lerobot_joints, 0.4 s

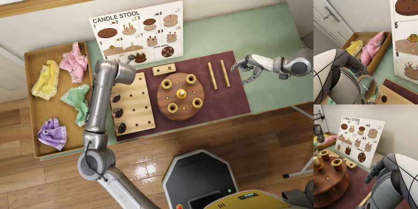R joints 47 76 -50 99 -67 43 -169, 589 -220 202, -20 54 -82, 94 34 0, 35, tips 13 16 134, 17 86 136, 7 47 80, -11 43 71. L joints 66 47 -47 68 -143 94 -101, 774 336 139, 0 0 -100, -58 -82 0, 51, tips 13 -16 134, 26 -82 135, 7 -84 135, -11 -47 60. Torso joints 689. Base. Camera 423 217 1087, 17 -6 -98, -30 -95 0
{"right_j1.pos": 47.2, "right_j2.pos": 76.0, "right_j3.pos": -49.7, "right_j4.pos": 99.3, "right_j5.pos": -67.2, "right_j6.pos": 43.0, "right_j7.pos": -169.1, "right_grip.pos": 34, "right_thumb_x.pos": 12.8, "right_thumb_y.pos": 15.6, "right_thumb_z.pos": 134.2, "right_index_x.pos": 16.6, "right_index_y.pos": 86.0, "right_index_z.pos": 135.7, "right_middle_x.pos": 6.7, "right_middle_y.pos": 47.4, "right_middle_z.pos": 79.8, "right_ring_x.pos": -10.6, "right_ring_y.pos": 43.5, "right_ring_z.pos": 70.9, "left_j1.pos": 65.7, "left_j2.pos": 47.3, "left_j3.pos": -46.6, "left_j4.pos": 68.2, "left_j5.pos": -143.3, "left_j6.pos": 94.2, "left_j7.pos": -101.3, "left_grip.pos": 49, "left_thumb_x.pos": 12.8, "left_thumb_y.pos": -15.5, "left_thumb_z.pos": 133.9, "left_index_x.pos": 25.8, "left_index_y.pos": -81.8, "left_index_z.pos": 135.4, "left_middle_x.pos": 7.2, "left_middle_y.pos": -83.6, "left_middle_z.pos": 135.2, "left_ring_x.pos": -10.7, "left_ring_y.pos": -46.6, "left_ring_z.pos": 60.5, "t1.pos": 688.8, "forward.pos": 0.0, "left.pos": 0.0, "turn_left.pos": 0.0}

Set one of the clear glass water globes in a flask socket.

{"right_j1.pos": 47.1, "right_j2.pos": 76.0, "right_j3.pos": -49.7, "right_j4.pos": 99.3, "right_j5.pos": -67.2, "right_j6.pos": 42.9, "right_j7.pos": -169.1, "right_grip.pos": 34, "right_thumb_x.pos": 12.8, "right_thumb_y.pos": 15.3, "right_thumb_z.pos": 134.2, "right_index_x.pos": 16.6, "right_index_y.pos": 86.5, "right_index_z.pos": 135.7, "right_middle_x.pos": 6.7, "right_middle_y.pos": 47.4, "right_middle_z.pos": 79.4, "right_ring_x.pos": -10.6, "right_ring_y.pos": 43.6, "right_ring_z.pos": 70.8, "left_j1.pos": 69.1, "left_j2.pos": 49.8, "left_j3.pos": -48.2, "left_j4.pos": 71.2, "left_j5.pos": -139.2, "left_j6.pos": 95.3, "left_j7.pos": -103.7, "left_grip.pos": 35, "left_thumb_x.pos": 11.8, "left_thumb_y.pos": -30.5, "left_thumb_z.pos": 131.9, "left_index_x.pos": 25.3, "left_index_y.pos": -75.2, "left_index_z.pos": 134.5, "left_middle_x.pos": 6.6, "left_middle_y.pos": -74.2, "left_middle_z.pos": 133.3, "left_ring_x.pos": -10.7, "left_ring_y.pos": -46.7, "left_ring_z.pos": 60.5, "t1.pos": 689.4, "forward.pos": 0.0, "left.pos": 0.0, "turn_left.pos": 0.0}
